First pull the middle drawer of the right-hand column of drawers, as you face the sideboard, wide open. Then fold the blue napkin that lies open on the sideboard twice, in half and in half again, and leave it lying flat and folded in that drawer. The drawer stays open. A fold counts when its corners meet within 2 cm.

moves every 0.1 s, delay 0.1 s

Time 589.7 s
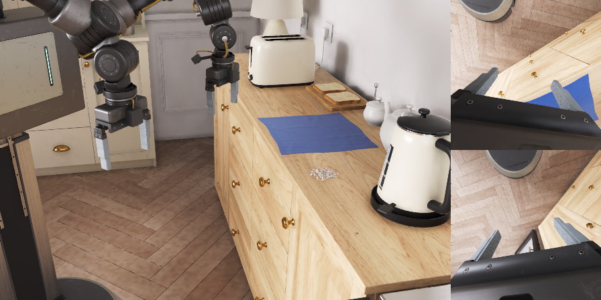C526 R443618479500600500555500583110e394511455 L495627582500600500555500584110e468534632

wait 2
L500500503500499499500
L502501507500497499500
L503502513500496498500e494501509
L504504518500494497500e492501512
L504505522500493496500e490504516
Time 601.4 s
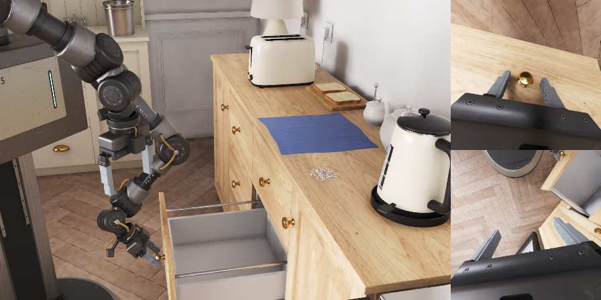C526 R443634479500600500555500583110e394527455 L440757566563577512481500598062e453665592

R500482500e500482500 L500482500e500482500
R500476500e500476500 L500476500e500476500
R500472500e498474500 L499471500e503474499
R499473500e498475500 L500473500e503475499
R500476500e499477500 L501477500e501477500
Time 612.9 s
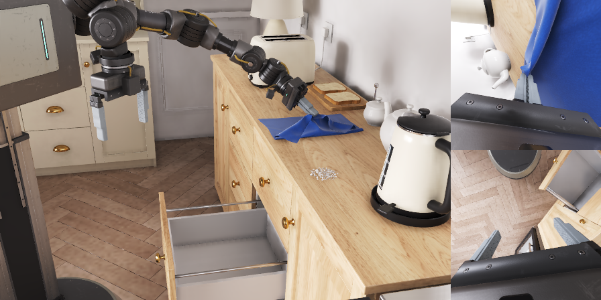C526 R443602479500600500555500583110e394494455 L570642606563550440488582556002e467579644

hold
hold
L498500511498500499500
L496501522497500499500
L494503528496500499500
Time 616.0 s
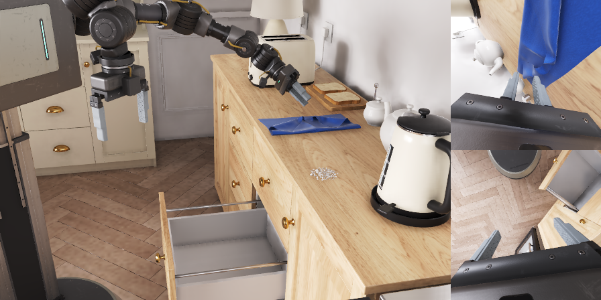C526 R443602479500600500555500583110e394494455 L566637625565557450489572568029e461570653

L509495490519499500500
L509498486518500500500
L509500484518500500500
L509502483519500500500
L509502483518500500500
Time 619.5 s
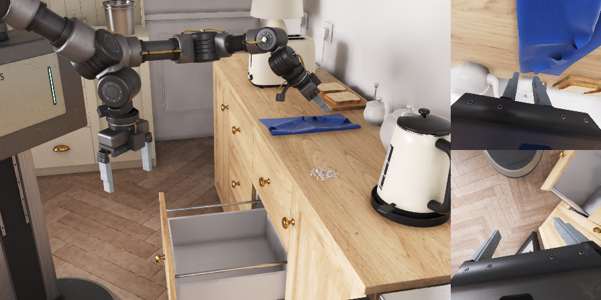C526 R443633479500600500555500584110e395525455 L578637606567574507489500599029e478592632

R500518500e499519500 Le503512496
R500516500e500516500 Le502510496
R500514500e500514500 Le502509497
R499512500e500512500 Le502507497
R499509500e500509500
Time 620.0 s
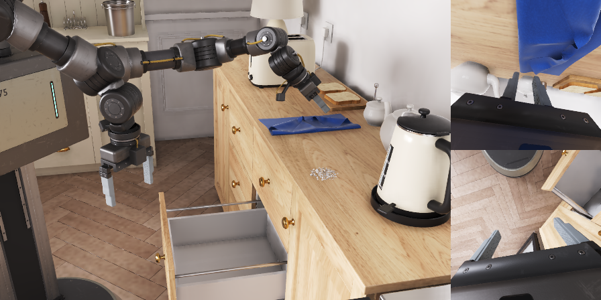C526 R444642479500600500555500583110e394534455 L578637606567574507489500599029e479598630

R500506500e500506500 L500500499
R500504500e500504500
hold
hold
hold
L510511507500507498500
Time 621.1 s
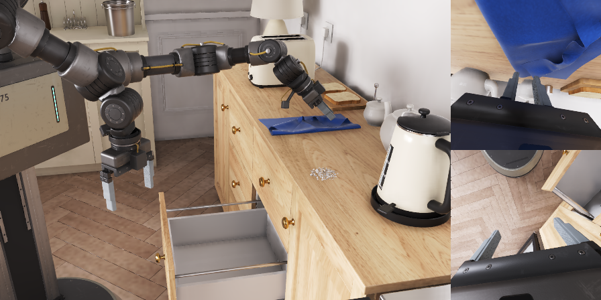C526 R444644479500600500555500583110e394537455 L584645611570571497504500600029e478604633

L502510500
L500504501
hold
hold
L500499499
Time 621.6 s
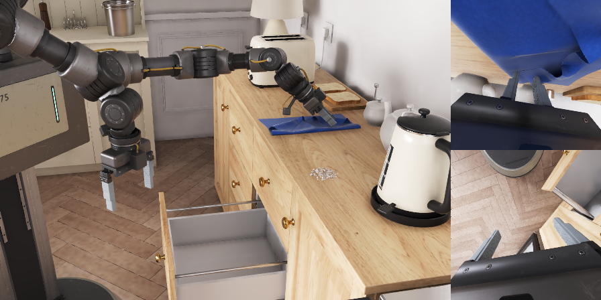C526 R443644479500600500555500583110e394537455 L587651612572570495508500600029e478606633

hold
L501500500
L501501500
L501501499
L501501499
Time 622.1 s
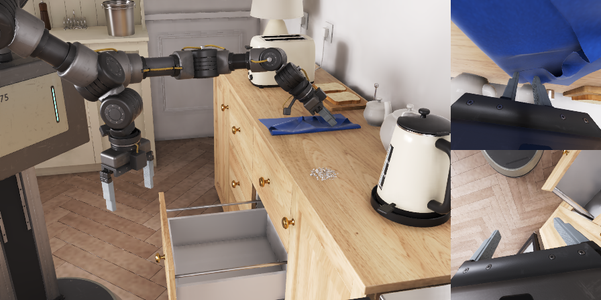C526 R443644479500600500555500583110e394537455 L587651612572570494508500600029e478606633

L501501500500500500497
L501501500500500500509
L501501500
L501501500500500500490
L501501500500500500490
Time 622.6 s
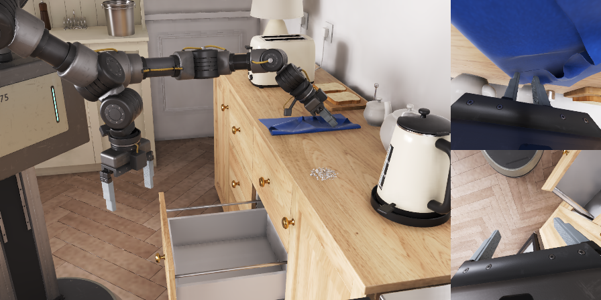C526 R443644479500600500555500583110e394537455 L588651612572570494508500600026e478606632

L501501500500500500490
L501501500500500500490
L501501500500500500491
L501501500500500500491
L501501499500500500495
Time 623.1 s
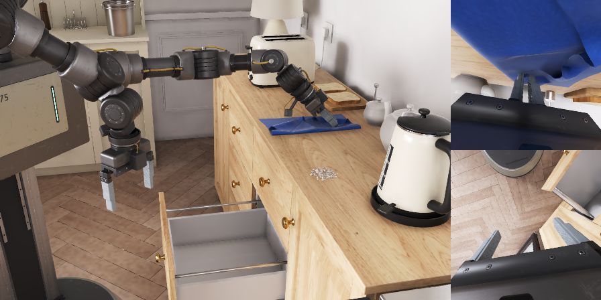C526 R443644479500600500555500583110e394537455 L588652612572570494508500600007e479606631

hold
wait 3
L501502500
hold
hold
hold
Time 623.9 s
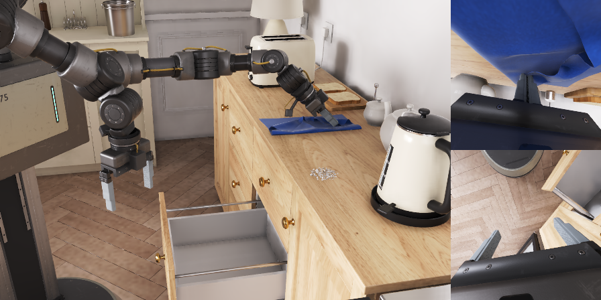C526 R443644479500600500555500583110e394537455 L589652612572569494508500600002e479607631

hold
hold
hold
L501502500
hold
hold
hold
L501503500
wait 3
L500497501493498500500
L500491503486496500500
L500487505483495499500
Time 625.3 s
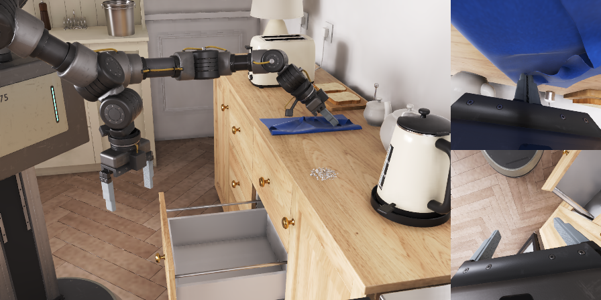C526 R443644479500600500555500583110e394537455 L589651612572569492506506600002e479607631

L499485505483495499500
L500486505483495498500
L501488506482495498500
L502492508482495497500
L502493509482494497500
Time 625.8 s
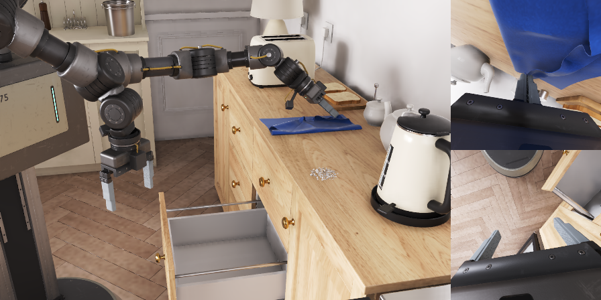C526 R443644479500600500555500583110e394537455 L589645615575563479498533594002e476607636

L502494509483494497500
L503494509483494497500
L503495509483494496500
L503495511484494496500
L504497513485494497500
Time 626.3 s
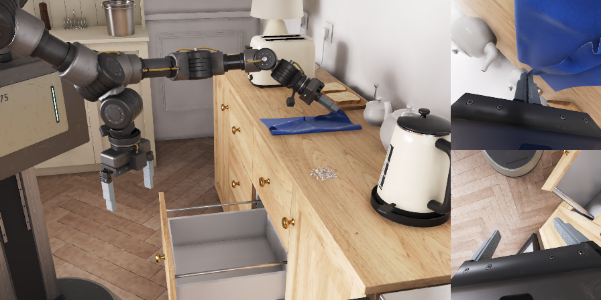C526 R443644479500600500555500583110e394537455 L590642620582549470491562578002e472610641

L505500515487493497500
L507504518488492497500
L508506521490492496500
L509508522491493497500
L508508521492493497500
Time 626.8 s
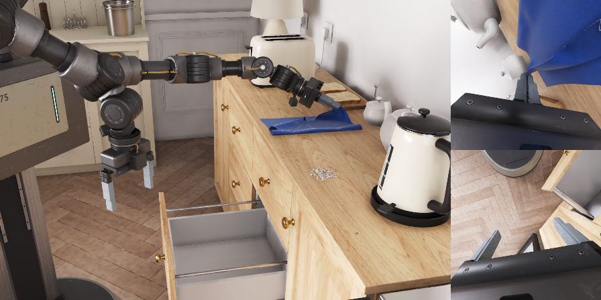C526 R443644479500600500555500583110e394537455 L594643629588538471487578561002e470614643

L505506514
hold
L500499500500499500500
hold
hold
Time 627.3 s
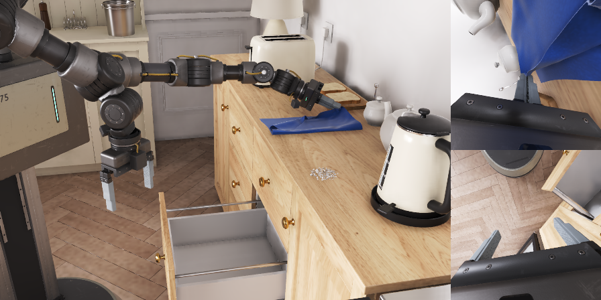C526 R443644479500600500555500583110e394537455 L595645633590535473485582556002e470616641

hold
hold
L502500504498500499500
L503500507495500498510
L503500506495500498508
L502499503497500499515
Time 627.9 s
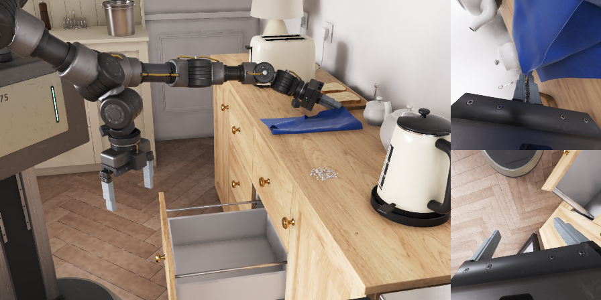C526 R443644479500600500555500583110e394537455 L596645635590533472486583553005e471617640

L501497500
L500495499500500500516
L495492502
L490490507
L483487513
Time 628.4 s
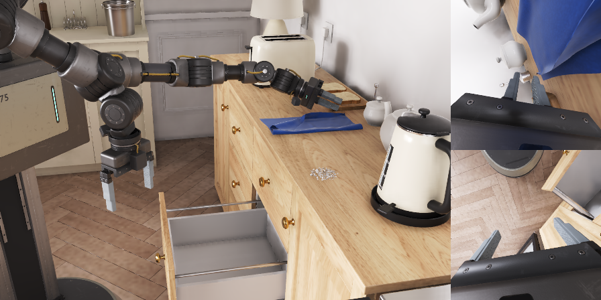C526 R444644479500600500555500583110e394537455 L596643636591531472487585551026e471616640

L480485514e476488529
L486489509e484487520
L494495503500501500503e494494507
Le499500500
L500501499500500500500
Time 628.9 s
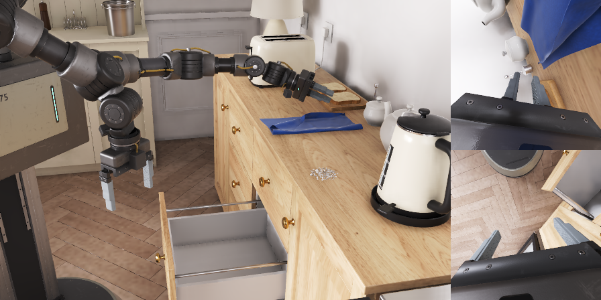C526 R443644479500600500555500583110e394537455 L589638641591531471487585551026e463612650

R500500500
hold
L500499500
hold
hold
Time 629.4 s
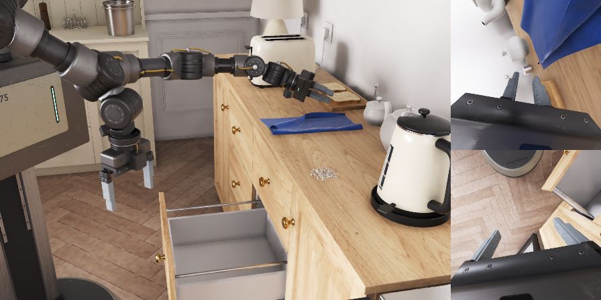C526 R443644479500600500555500583110e394537455 L589639641591531472487585551029e463612650

hold
hold
R499497500 L499497500
R500493499e500493500 L500493500e500493500
R500488499e501487500 L500488500e500487500
R500483500e501483500 L500482499e500482500
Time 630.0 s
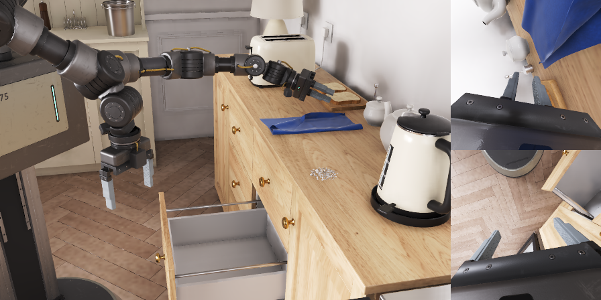C526 R444642479500600500555500583110e394536455 L590637641591531472487585551029e463611650

R499479500e500480500 L499479499e500480501
R500475500e498476500 L499474500e500477501
R500472500e498475500 L499472500e500475501
R500475500e499476500 L500474500e500476500
R499478500e500478500 L500478500e500478500
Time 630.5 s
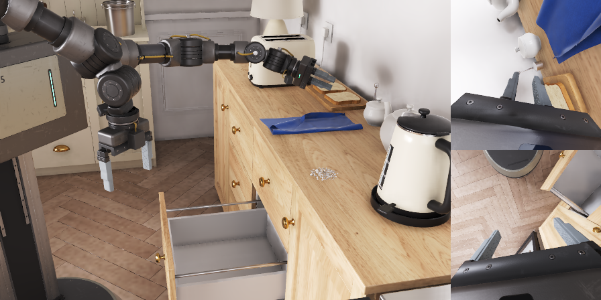C526 R444630479500600500555500583110e394525455 L589625641591531472487585551029e463600650

R500479499e500478500 L500479499e500479500
R500478500e500478500 L500478499e500478500
R500477500e500477500 L500476500e500478500
R499478500e500478500 L499477500e500478500
R499478499e500478500 L499477500e500478500
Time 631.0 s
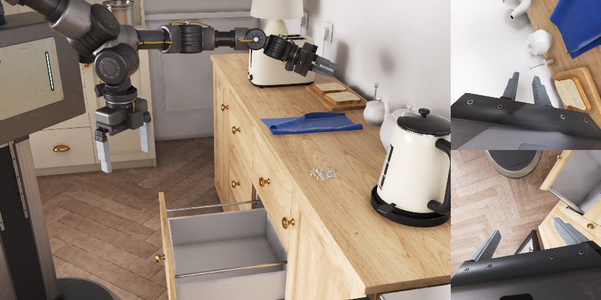C526 R443619479500600500555500583110e393514455 L589613641591531472487585551029e463589650

R500479500e500478500 L500479500e500478500
R500477500e500478500 L500478500e500478500
R500478500e500478500 L500478499e500478500
R500477500e500478500 L500477499e500478500
R500479500e501479500 L500478500e500479500
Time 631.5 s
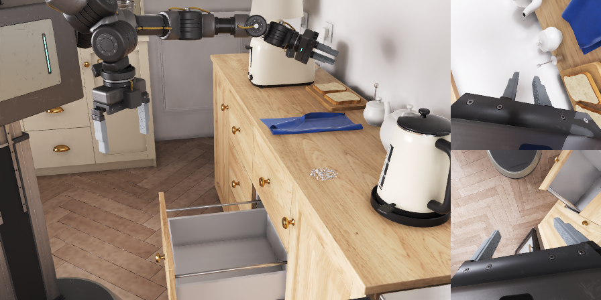C526 R443608479500600500555500583110e393502455 L589602640591531472487585551029e463578650

R499479500e500479500 L500478500e500479500
R499480499e500479500 L500480500e500479500
R500479499e500479500 L499479500e500479500
R500478500e500478500 L499477500e499478500
R500478500e500478500 L499477499e500478500
